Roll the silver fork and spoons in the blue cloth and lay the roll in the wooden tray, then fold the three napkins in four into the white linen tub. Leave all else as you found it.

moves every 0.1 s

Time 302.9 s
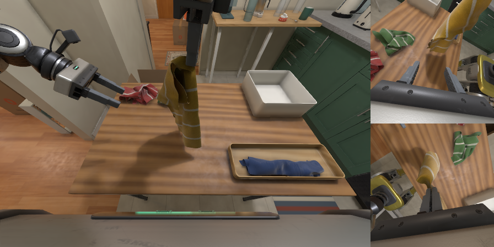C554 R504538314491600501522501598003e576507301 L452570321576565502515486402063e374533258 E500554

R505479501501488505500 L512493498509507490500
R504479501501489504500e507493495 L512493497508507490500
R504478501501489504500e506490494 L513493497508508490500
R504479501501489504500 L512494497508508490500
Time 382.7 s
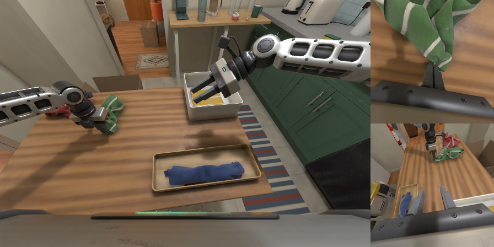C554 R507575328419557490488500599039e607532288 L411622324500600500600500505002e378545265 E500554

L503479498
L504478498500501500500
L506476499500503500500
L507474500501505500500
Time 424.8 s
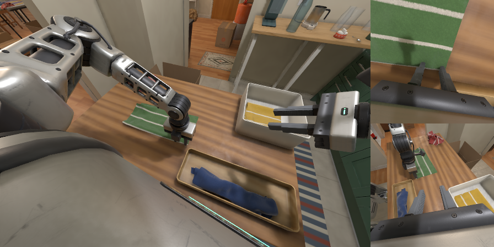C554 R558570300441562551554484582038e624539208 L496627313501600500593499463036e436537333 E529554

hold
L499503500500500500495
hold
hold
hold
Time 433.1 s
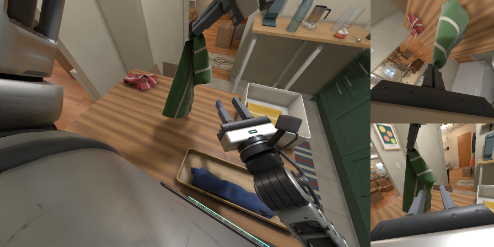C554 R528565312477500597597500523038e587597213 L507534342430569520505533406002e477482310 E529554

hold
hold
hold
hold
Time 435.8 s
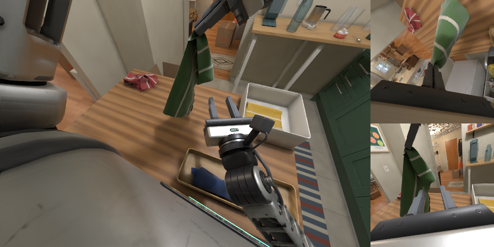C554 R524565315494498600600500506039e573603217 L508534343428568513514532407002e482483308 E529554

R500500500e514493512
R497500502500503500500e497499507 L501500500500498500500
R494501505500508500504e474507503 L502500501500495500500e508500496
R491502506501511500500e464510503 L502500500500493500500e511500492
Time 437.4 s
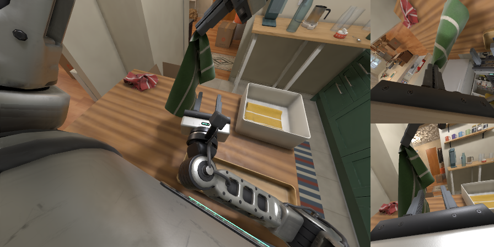C554 R518567320524495597597500476042e566597240 L509534342428569504526533409002e487483305 E529554

R491502506501510500500
R492501506501508500500
R492501507501508500500
R492501508501508499500e479496511
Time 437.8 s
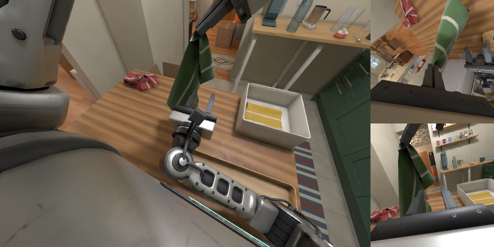C554 R514567323537494593593500463042e555597244 L509534342428569504526533409002e486483305 E529554

R492501508501508499500e482493513
R493500508501508500500e483491514 L500500500
R493500508501508500500e483490514
R494501506501506499500e487492511
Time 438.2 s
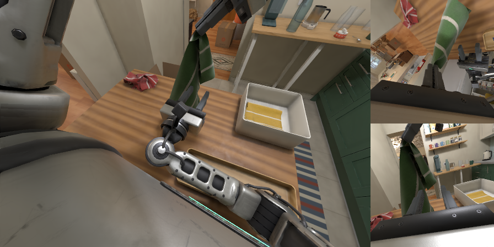C554 R511567326548492587588500452042e547594249 L509534342428569504526533409002e486483305 E529554

R496500503500503500500e493496506
hold
hold
L500500500
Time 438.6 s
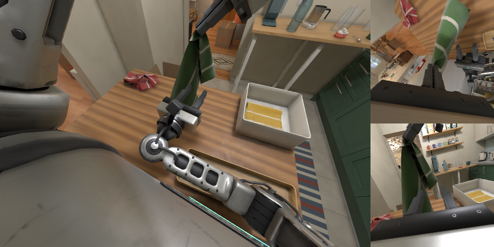C554 R510567327551492586586500449042e545592251 L509534342428569504526533409002e486483305 E529554

hold
hold
hold
hold
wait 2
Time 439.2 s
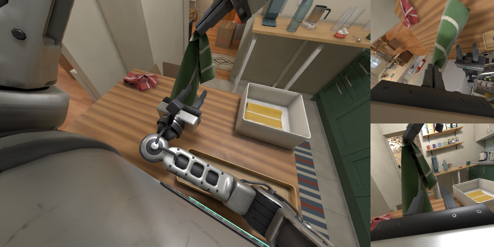C554 R510567327550492586586500449042e545592251 L509534342428569504526533409002e486483305 E529554

hold
R501501507
R503502513
R503502515
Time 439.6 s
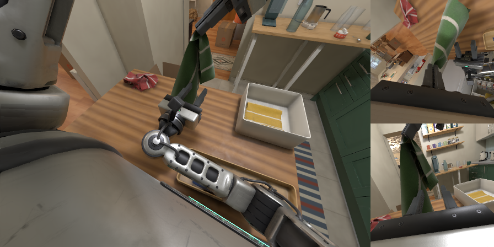C554 R511568330551492586586500449042e545592252 L509534342428569504526533409002e486483305 E529554

R504501515
R504500513
R505500512
R506499511
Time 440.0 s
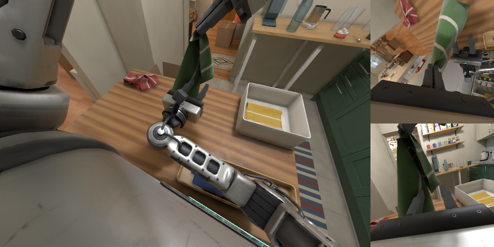C554 R513568336551492586586500449042e545590254 L509534342428569504526533409002e486483305 E529554

R506499510
R506499510
R506499510
R506499509
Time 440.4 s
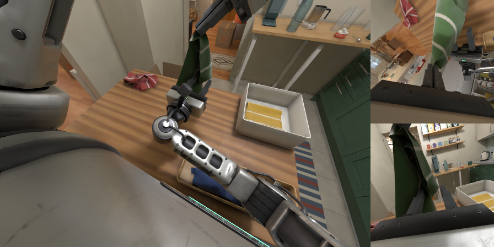C554 R515567340550492586586500449042e546589255 L509534342428569504526533409002e486483305 E529554

R506499508
R507499507
R506499506
R504500504
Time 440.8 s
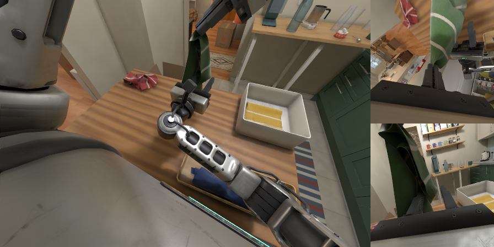C554 R518567343550492586586500449042e548589256 L509534342428569504526533409002e486483305 E529554

hold
R500500500
hold
hold
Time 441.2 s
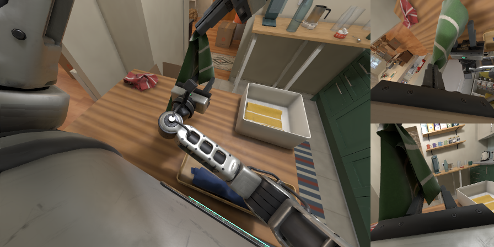C554 R518567343550492586586500449042e548589256 L509534342428569504526533409002e486483305 E529554

hold
hold
hold
hold
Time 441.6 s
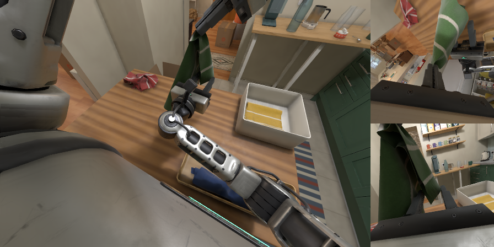C554 R518567343550492586586500449042e548589256 L509534342428569504526533409002e486483305 E529554

hold
hold
hold
hold
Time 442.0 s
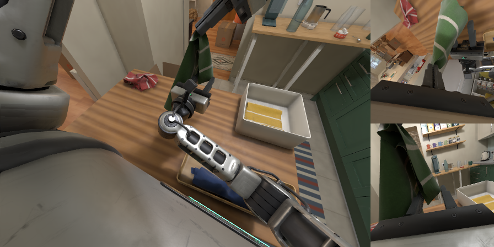C554 R518567343550492586586500449042e548589256 L509534342428569504526533409002e486483305 E529554

hold
hold
hold
hold
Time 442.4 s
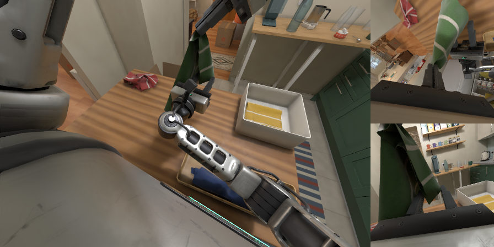C554 R518567343550492586586500449042e548589256 L509534342428569504526533409002e486483305 E529554

hold
hold
hold
hold
hold
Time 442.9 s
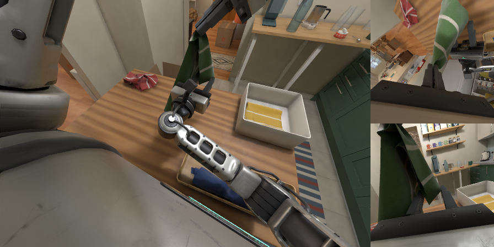C554 R518567343550492586586500449042e548589256 L509534342428569504526533409002e486483305 E529554

hold
hold
hold
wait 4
R499500500500500500492
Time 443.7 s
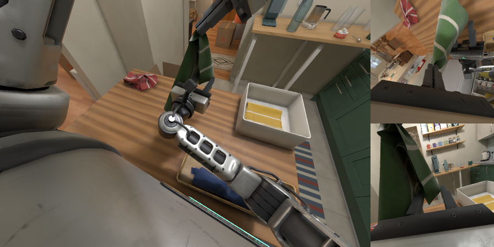C554 R518567343550492586586500449042e548589256 L509534342428569504526533409002e486483305 E529554

R499500499500500500483
R498500498
R498500498500500499490
R498500499500500500490
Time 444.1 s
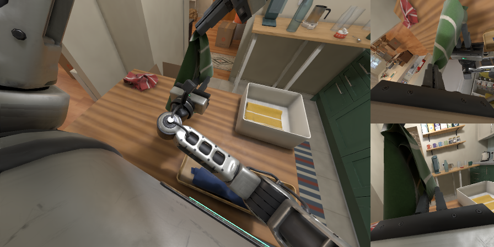C554 R517567343550491586586500449015e548589256 L509534342428569504526533409002e486483305 E529554

R499500499500500500493e501498502
R499500499
R499500499500500500495
R498501499
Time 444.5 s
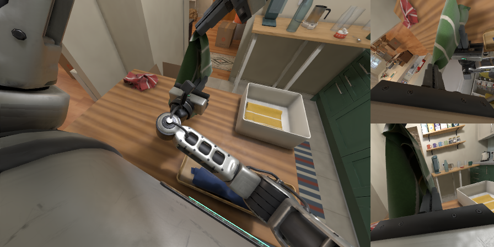C554 R517567342550492586586500449002e548588256 L509534342428569504526533409002e486483305 E529554

hold
R499500499
hold
hold
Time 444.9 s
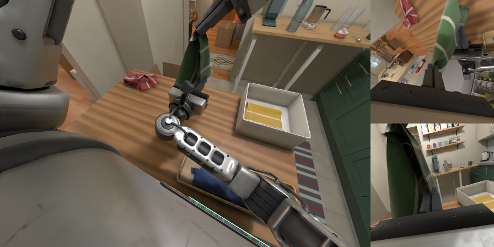C554 R516567342550492586586500449002e547588256 L509534342428569504526533409002e486483305 E529554

hold
hold
hold
hold
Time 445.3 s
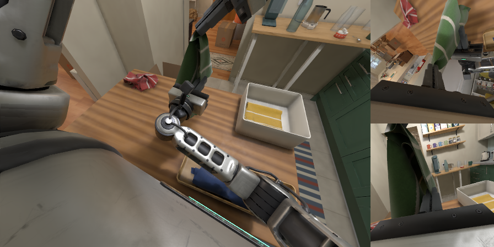C554 R516567342550492586586500449002e547588256 L509534342428569504526533409002e486483305 E529554

hold
hold
hold
hold
hold
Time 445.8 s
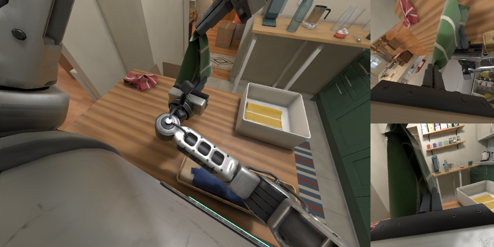C554 R516567342550492586586500449002e547588256 L509534342428569504526533409002e486483305 E529554

R505497497496497498500 L500498498500502497500
R510494494492494496500 L500496497500504495500
R512492492491492496500 L501495496500505494500e485491500
R512492492491492496500 L501496497499506493500e484493502
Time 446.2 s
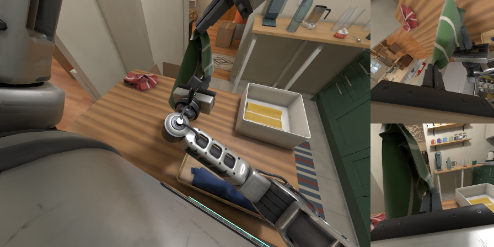C554 R520565340543498590590492457002e554590255 L509533341432573508523531408002e483480305 E529554

R511491493491492495500 L501496497499506493500e485493501
R511491493491492495500 L501495497499505494500e487492498
R511491492491493496500 L502496496500505494500
R511492492491493496500 L502497496500506494500
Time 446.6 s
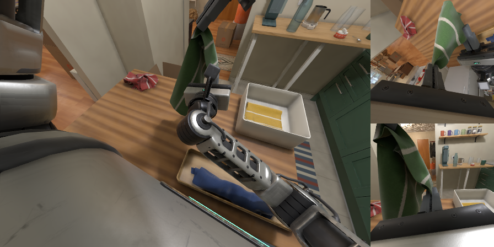C554 R525562336533508594593481469002e563590253 L509531340441580512519528406002e477477304 E529554

R511491493491492495500 L501497496499506493500
R511491493491492495500 L501497497499506493500
R510491493491492496500 L501497497499505494500
R510491493491493496500e517491504 L502497496499505494500
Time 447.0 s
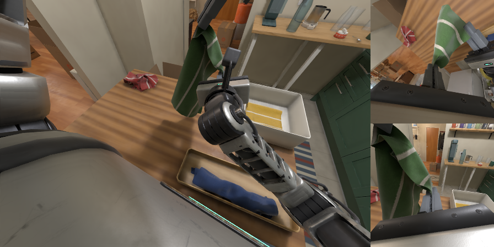C554 R529558333522519596594471484002e570588253 L510530338450585516513526404002e471474304 E529554

R511491493491493495500 L502497496499506493500
R511490493491492495500 L502498496500506493500e484498503
R510489493491492496500 L502498497500505494500e484501505
R510490493490492496500 L502498497499505494500
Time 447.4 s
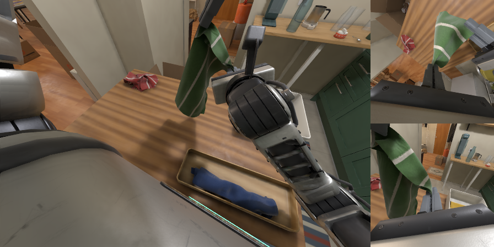C554 R534553330513530594593464499002e576583255 L511529337460590520507524403002e464473305 E529554

R510490493490493496500 L502498496499506494500
R509489493491493495500 L503498496499506493500
R509489492491492495500 L503499496499506493500
R509489493491492496500 L503499497499505494500
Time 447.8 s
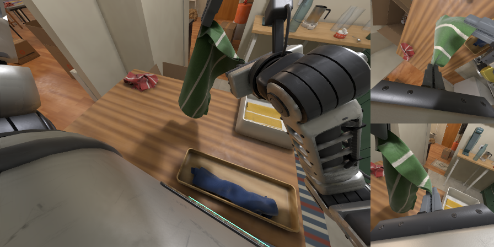C554 R538549327505543590590458515002e581578258 L512528335471593521501522403002e458473305 E529554

R509489493491492496500 L503499496500505494500
R509489494490492496500 L503499496500506494500
R509489494490493495500 L503499496499506493500e486503505
R508489493491493495500e512478508 L503499496499506493500e486506507
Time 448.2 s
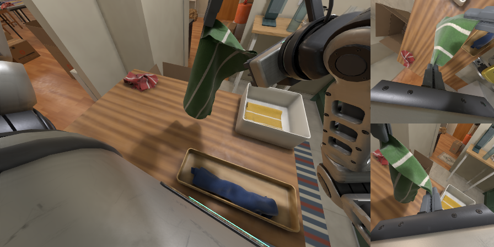C554 R542544324498555583584456531002e583571262 L513528334482596523495522403002e453473306 E529554

R508489493491492496500e518474505 L504499496499506494500e487507508
R509488493491492496500e520471503 L504499496499505494500e489507507
R509488493491492496500e518470502 L504499496499505494500
R507488494491492496500e517471501 L504500495499506493500
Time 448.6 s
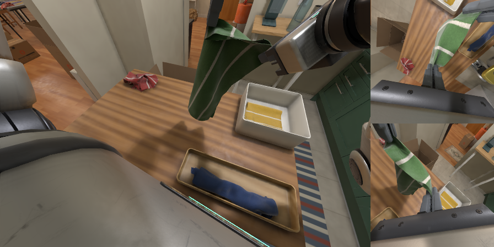C554 R545539321493566575577456547002e591559263 L515528332492597522489521403002e448476309 E529554

R507488494491492495500e515470501 L505499495500506493500
R507488493491492495500e515470499 L504500496500505494500
R507488493490492496500e513470498 L505500496499506494500
R507488494490492496500e512472497 L505500495499506493500
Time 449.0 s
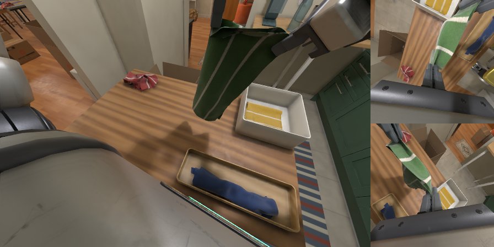C554 R548534318489577563567459561002e598546263 L517527330504598522483522404002e443477310 E529554

R507489494491492496500e509473497 L505500495499505493500
R506488494491492495500e507471497 L505499495500505494500
R506488494491492495500e507470496 L506499495500506494500
R506488494491493496500e507471494 L506500495499506494500
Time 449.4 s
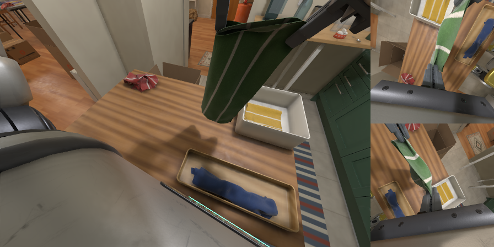C554 R551529315488585551556464574002e601534261 L519528328515597521478524405002e439479311 E529554

R506488494491493496500e504473495 L506501495499506494500
R506487494491492496500e501472496 L507500495499506493500
R505488494491492495500e500475496 L507500495499506493500
R505488495492493496500e499475496 L506500496499505494500
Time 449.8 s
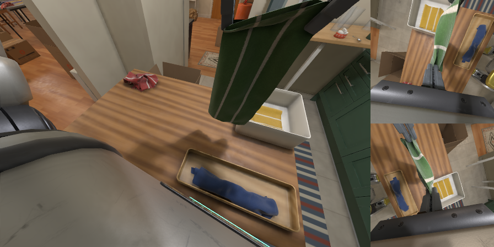C554 R554523313489592537545471584002e602522260 L522527325526595517472525407002e436481312 E529554

R503493497495495498500e499484497 L503500497
R502497499498498499500 L501500499500501499500
hold
R500500500
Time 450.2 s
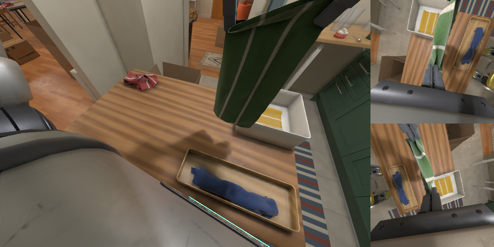C554 R555521312489594532541474588002e602517259 L523527325530594516470525408002e435482313 E529554

hold
hold
hold
hold
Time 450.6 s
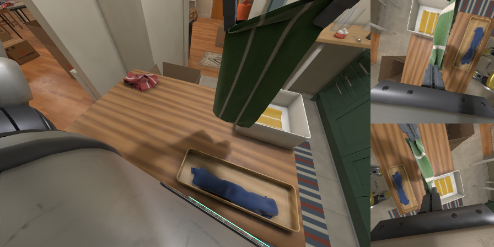C554 R554522312490594532541474587002e602517259 L523527325530594516470525408002e435482313 E529554

hold
hold
hold
hold
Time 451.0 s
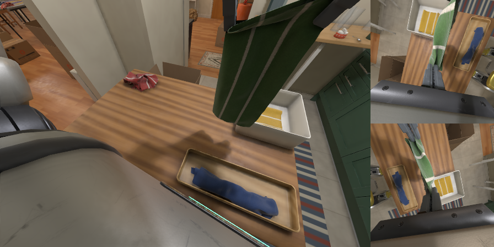C554 R554522312490594533541474587002e602517259 L523527325530594516470525408002e435482313 E529554

hold
hold
hold
R514498497500500499500e510494488 L514499497501500500500
R528497495501501498500e519488475 L527498495502500501500
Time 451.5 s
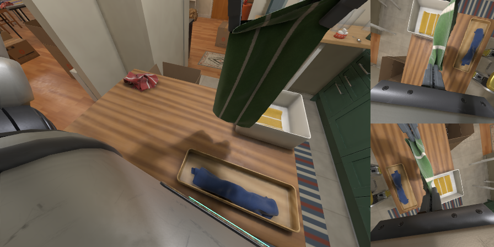C554 R558521311491594533541474587002e604517257 L527527324530594517470526408002e438481312 E529554

R535497493502501498500e521486470 L533497494503500502500
R534497495502500498500e517487472 L532498495503500501500
R531497497501500497500e514487473 L529498498503500500500
R530498498501500497500e511487475 L528499499503500500500
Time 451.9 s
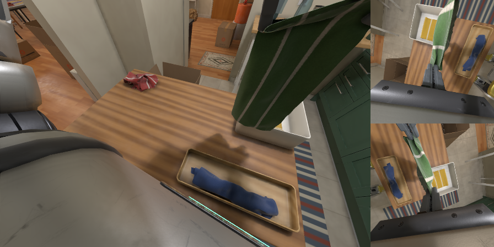C554 R572520309495594535541470586002e611511245 L540526322528594521470529409002e451477311 E529554

R529499499501501497500e509490478 L528499500503500501500
R529499500502501498500e507496484 L528500501503500501500
R527499502502500498500 L526500503503500501500
R526499503501500497500 L524500504504499501500
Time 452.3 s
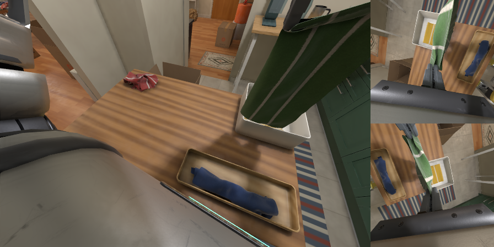C554 R584520310498593537540467585002e614509237 L552526323526593525470533410002e464477309 E529554

R526500505501501497500 L524500506504499500500
R526501508502501497500 L525501508503500500500
R527501511503500498500 L526502512503500500500
R527502513503500498500 L527503514504500500500
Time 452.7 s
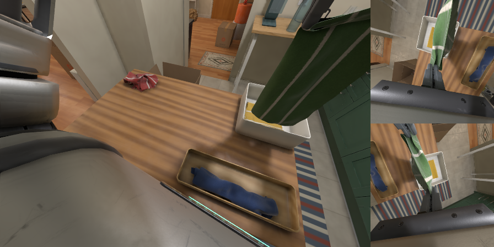C554 R596520314501592540539463584002e615510236 L563526326526592529470537412002e475479307 E529554

R526503513502501498500 L525503514504500500500
R523503512502501497500 L521503514504500500500e523507494
R516503510503500497500 L516504512504499500500
R510504507503500498500 L510505508503499500500
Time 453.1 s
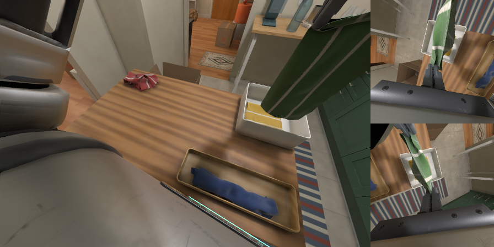C554 R604522318505590543539459583002e615512236 L572528331526590534471541414002e485482305 E529554

R506506503 L505506504502500500500
R502508501 L501508502
R500511500 L499511501
R500513500 L499514501
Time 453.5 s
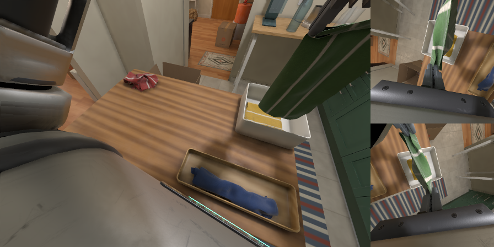C554 R605526319505590543539458582002e617514236 L572532332526590535471542414002e486483306 E529554

R500516500 L499517501
R500519500e504505494 L500519500
R500521499e505508492 L500521500
R500522499e505511493 L500523500
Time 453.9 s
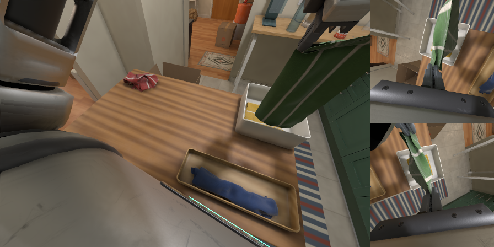C554 R605534319505590543539458582002e618517233 L572540332526590535471542414002e486485308 E529554

R500524500 L499525500
R500524500 L499524501e502504502
R500515500 L500515500
L500505499
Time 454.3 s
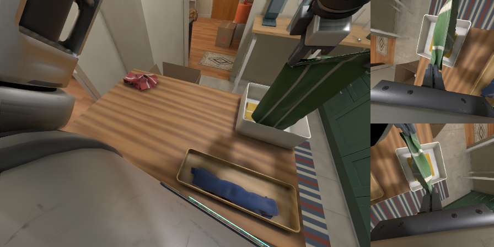C554 R605542319505590543539458582002e620522231 L572548332526590535471542414002e487487309 E529554

hold
hold
hold
hold
